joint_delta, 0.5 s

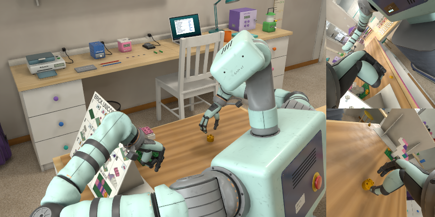R joints 31 73 -14 87 135 -88 -39, 494 -395 69, 1 3 -100, 34 94 3, 41, tips 13 13 104, 20 66 105, 5 66 105. L joints 70 65 -37 130 138 -87 -1, 349 98 212, -1 -3 -100, 26 97 -3, 0, tips 18 -37 67, 15 -40 105, 5 -37 63. Torso joints 173. Base. Camera -204 643 797, 61 -65 -45, -74 -67 -4

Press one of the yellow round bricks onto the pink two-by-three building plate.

R493501502500499504498500t500500500i500500500m500500500 Lt501500500i500500501m500500500 B500500500
